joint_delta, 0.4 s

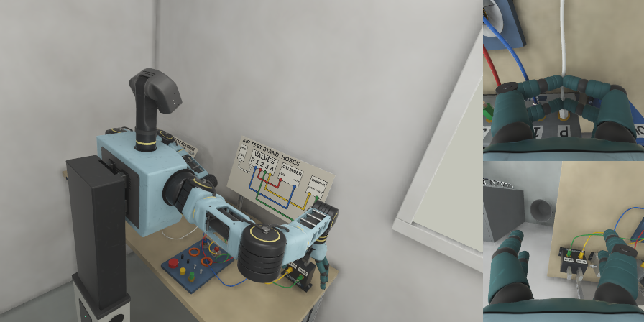R joints 66 108 -71 112 -85 84 83, 322 -507 218, 0 0 -100, -21 98 0, 112, tips 19 -66 131, 19 66 131, -19 66 131, -19 -66 131. L joints 77 24 -107 103 66 -71 -6, 404 44 44, 10 0 -99, 2 100 1, 0, tips 19 5 110, 19 -7 110, -19 -6 109, -19 6 109. Torso joints 829. Base. Camera -380 -732 856, 72 57 -39, 66 -73 15

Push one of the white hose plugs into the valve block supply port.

R502502503501502504499499t500500500i500500500m500500500r500500500 L514501490513507503512500t500493495i500510493m500508494r500492494 T498 B500500500
